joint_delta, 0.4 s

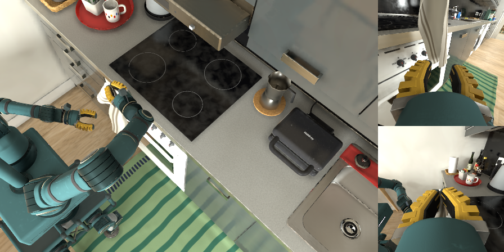R joints 27 26 29 120 70 59 31, 485 -31 1142, 9 99 -7, 98 -8 18, 1. L joints 94 102 55 146 18 -19 22, 387 55 877, 63 -76 -15, -78 -63 -7, 37. Torso joints 97. Camera 170 -710 2226, 34 30 -89, 71 -71 3

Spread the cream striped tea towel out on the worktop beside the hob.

R498451508479522549658501 L538641444476429510479499
